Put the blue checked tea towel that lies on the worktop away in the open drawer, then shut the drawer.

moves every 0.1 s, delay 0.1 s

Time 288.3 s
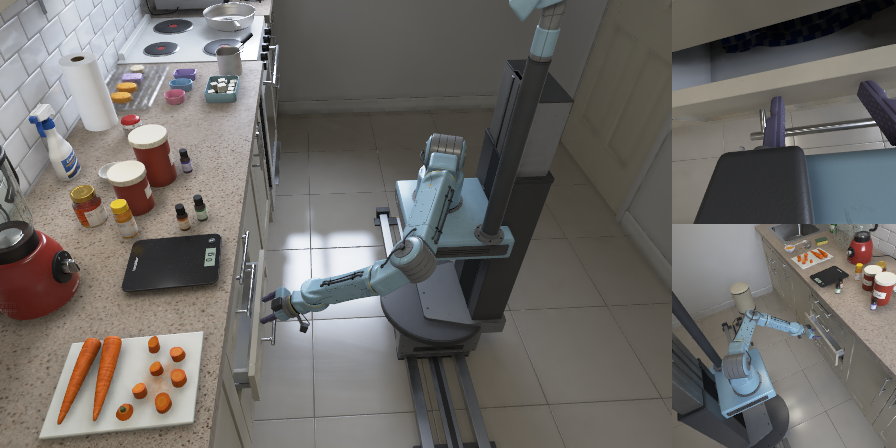C542 R442798476416555496495500600072e550723469

R482500499
R485500499
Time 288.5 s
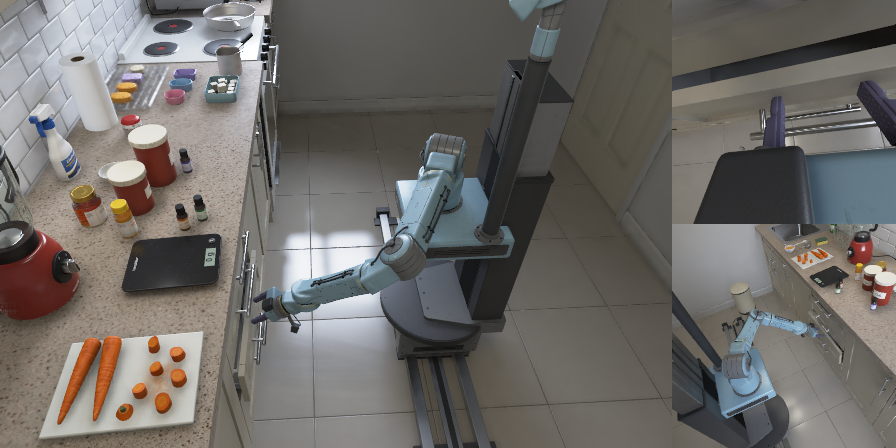C542 R435798476416555496495500600072e543723472

R486500499
R488500499
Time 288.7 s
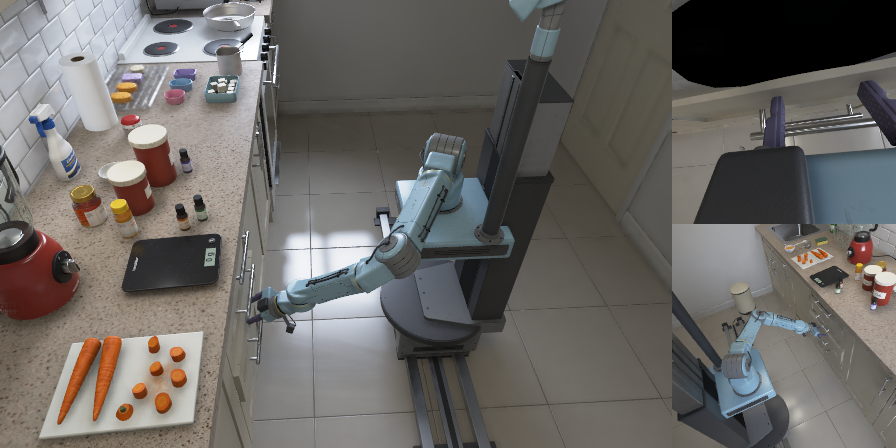C542 R433798476416555496495500600072e542724473

R493500499
R498500500
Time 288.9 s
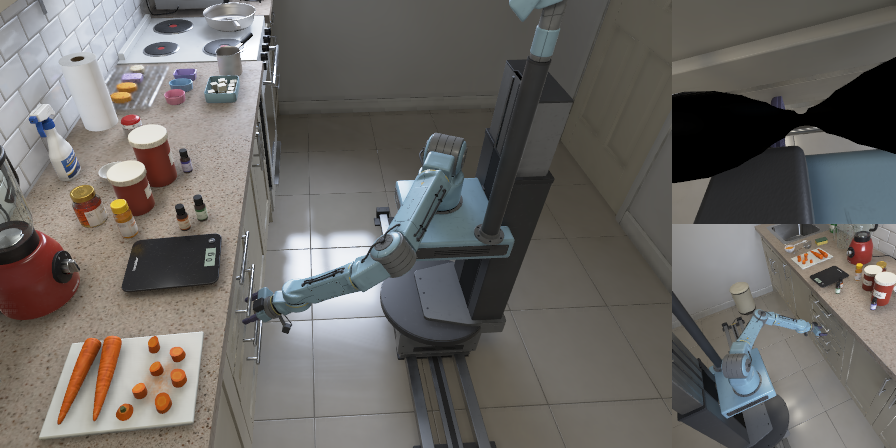C542 R430798475416555496495500600072e539724474

hold
hold
R496500500
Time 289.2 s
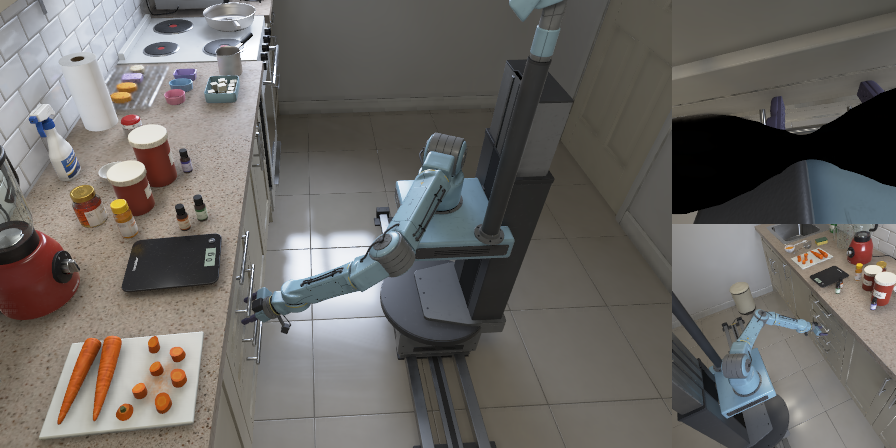C542 R430798475416555496495500600072e539724474

R493500499
hold
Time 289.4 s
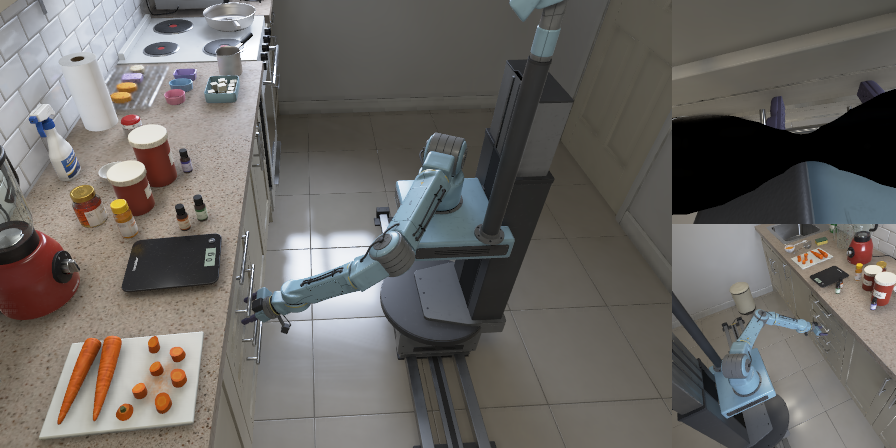C542 R430798475417555496495500600072e539724474

R492500499
hold
hold
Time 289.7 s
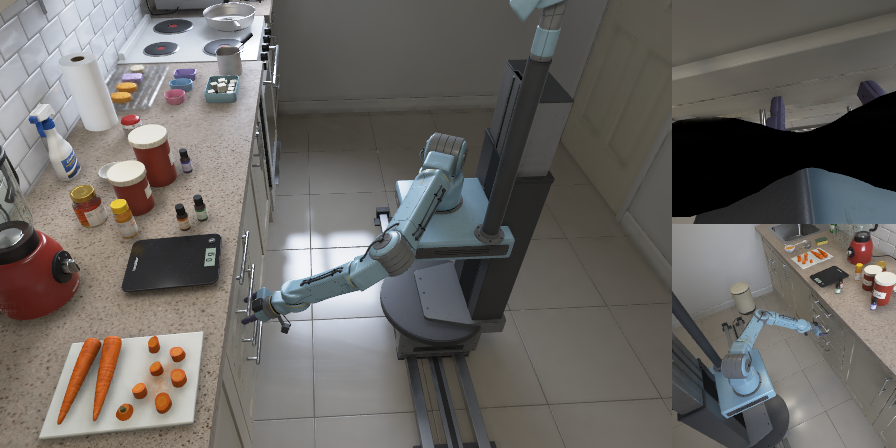C542 R430798475417555496495500600072e538723474

R498498500
R506495500
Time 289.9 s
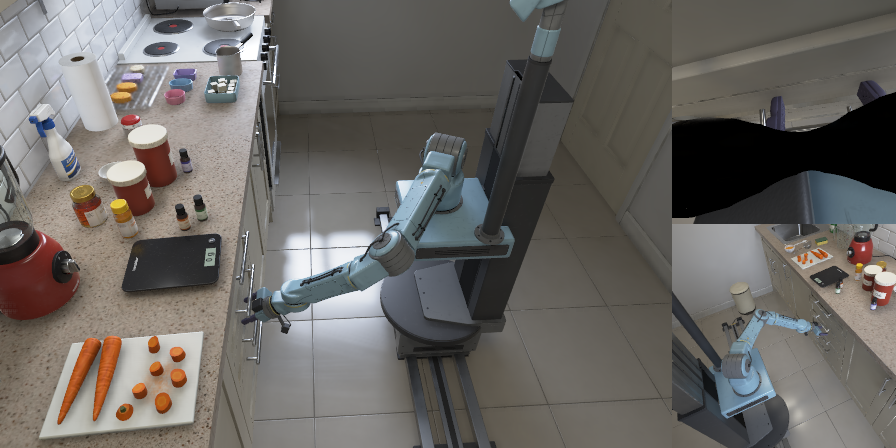C542 R430798475417555496495500600072e539723474

R520490501
R534487501e532489483
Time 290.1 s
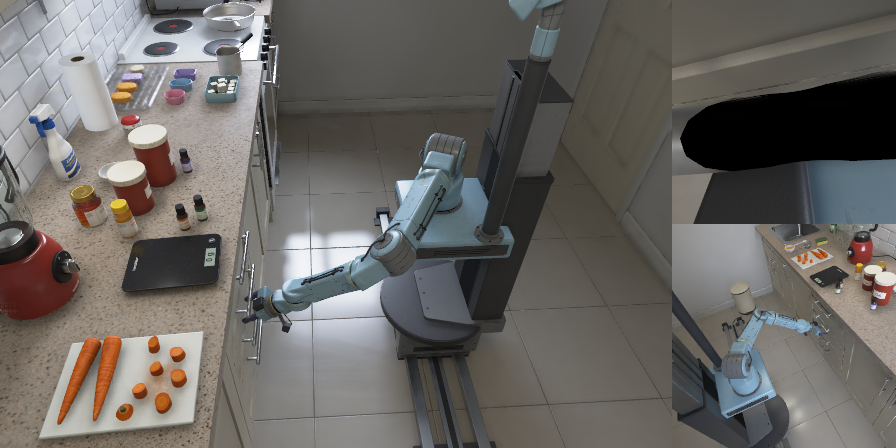C542 R433796476416555496495500600072e542721472

R541484502
R543483502
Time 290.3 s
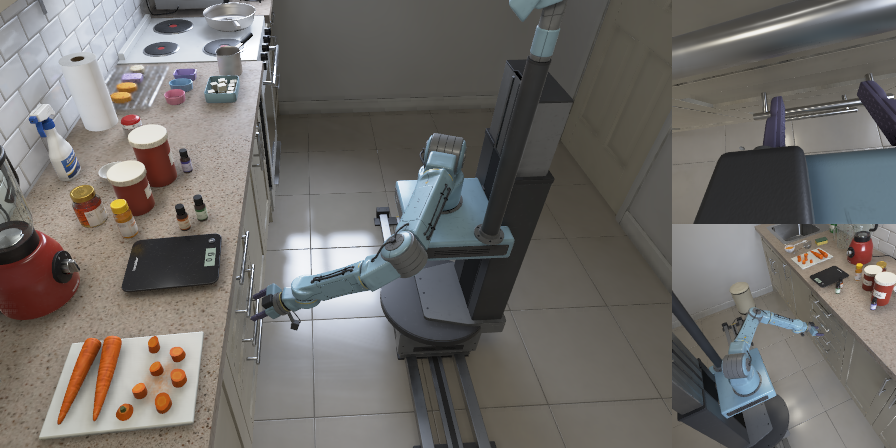C542 R442792476416555496495500600072e551718468

R542484502
R539486502
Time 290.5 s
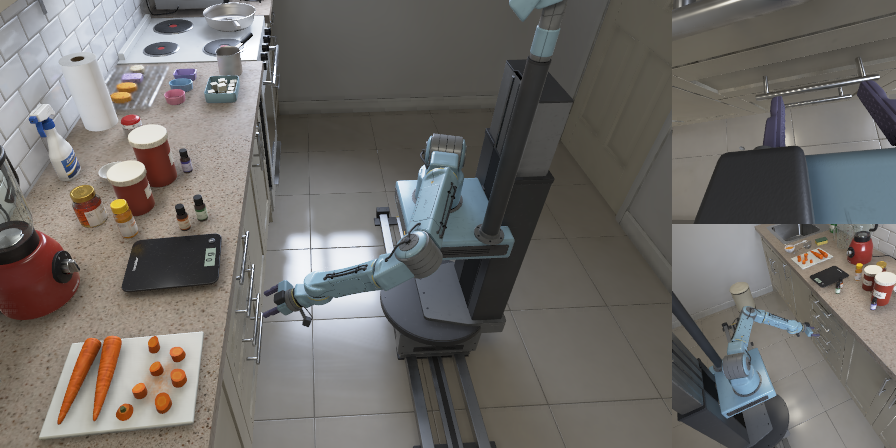C542 R451789477416555496495500600072e559714465

R529489502
R518493501
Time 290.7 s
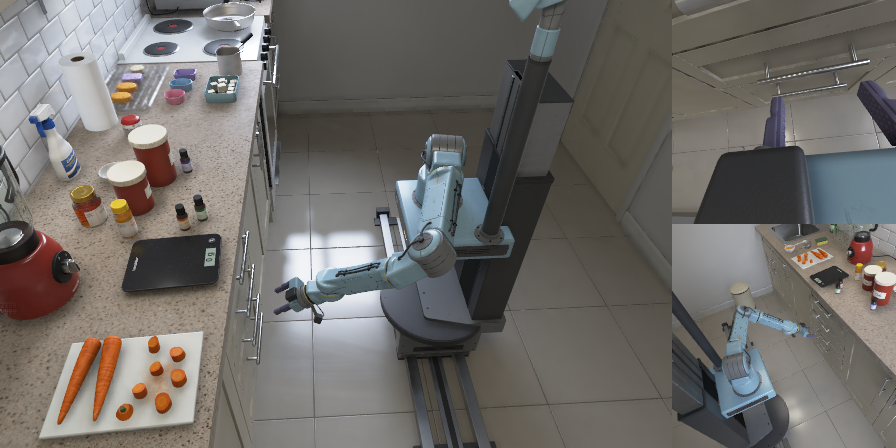C542 R457787477416555496495500600072e562712464

R508497501
R502499500
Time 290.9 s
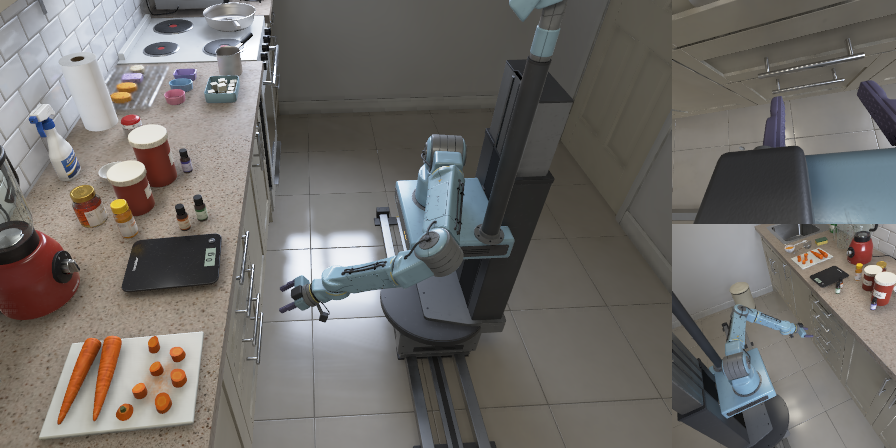C542 R460786477416555496495500600072e566710463

hold
hold
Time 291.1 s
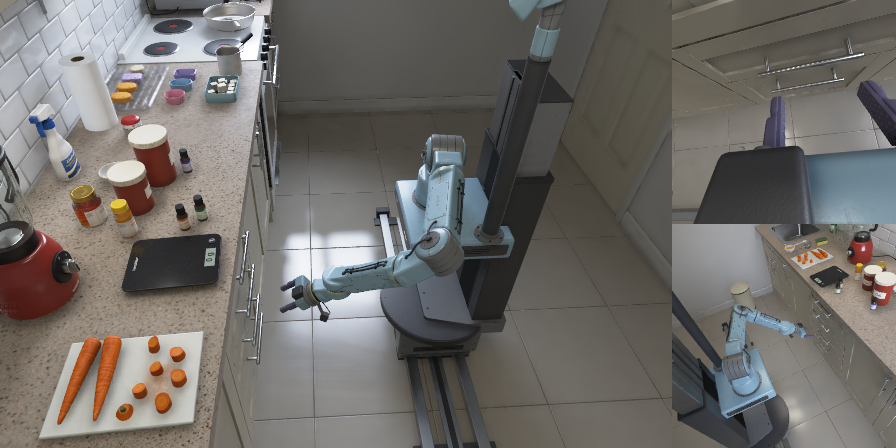C542 R460785477416555496495500600072e567710462

hold
hold
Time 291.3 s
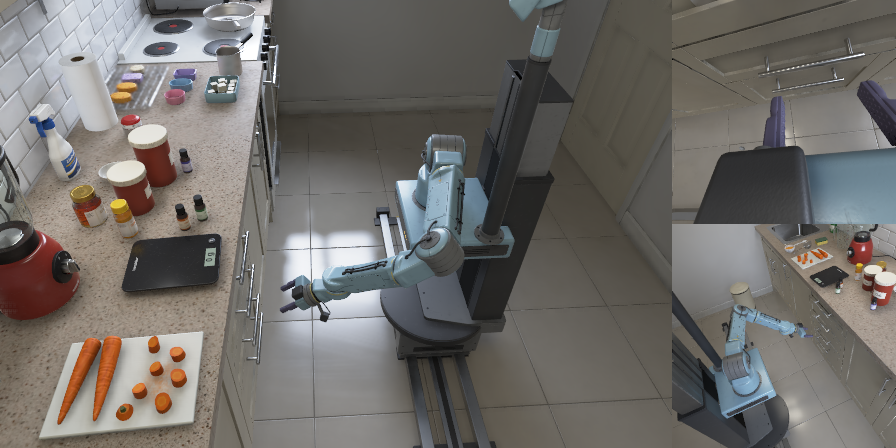C542 R460785477416555496495500600072e567710462

hold
hold
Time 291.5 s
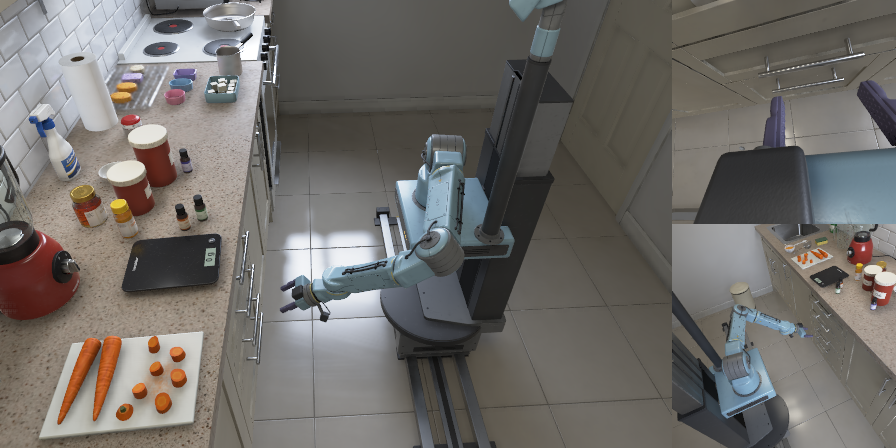C542 R460785477416555496495500600072e567710462

hold
hold
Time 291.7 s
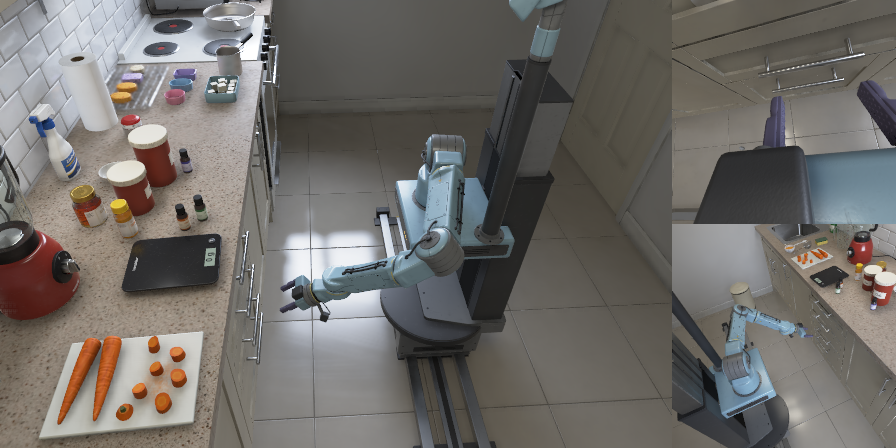C542 R460785477416555496495500600072e567710462

done
